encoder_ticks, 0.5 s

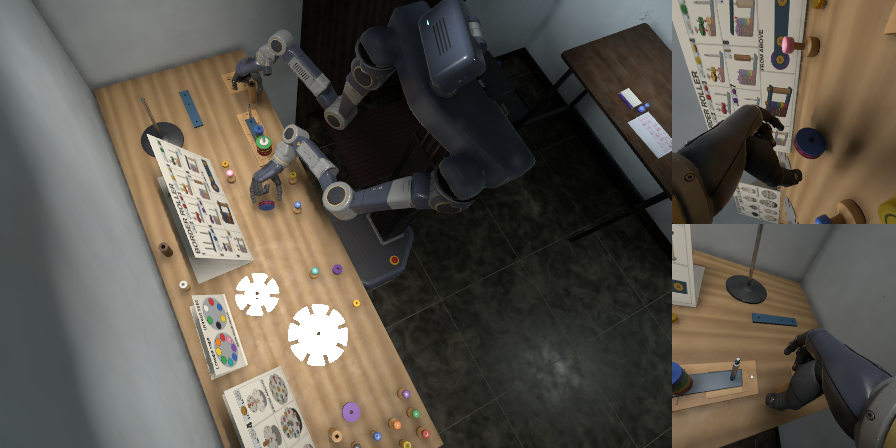R joints 65 17 -3 97 26 -85 -21, 362 -527 120, 10 14 -98, 84 -54 1, 47, tips 15 4 124, 15 89 125, 6 43 74, -9 40 66, -21 39 59. L joints -35 60 -86 46 13 -96 57, 463 -118 76, 21 68 -71, -95 30 1, 47, tips 15 -4 124, 15 -89 125, 6 -43 74, -10 -40 66, -21 -39 60. Torso joints 650. Base. Camera 656 430 1393, -26 -26 -93, -89 44 13
2787,2246,2012,3157,2340,1085,1807,47,15,4,124,15,89,125,6,43,74,-9,40,66,-21,39,59,1647,2726,1075,2574,2200,961,2692,47,15,-4,124,15,-89,125,6,-43,74,-10,-40,66,-21,-39,60,650,0,0,2048

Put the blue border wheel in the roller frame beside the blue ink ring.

2787,2246,2012,3157,2340,1085,1807,48,15,4,124,15,89,125,6,44,74,-10,40,66,-21,39,59,1611,2693,1076,2492,2184,1029,2715,47,15,-4,124,15,-89,125,6,-44,74,-10,-40,66,-21,-39,59,650,0,0,2048
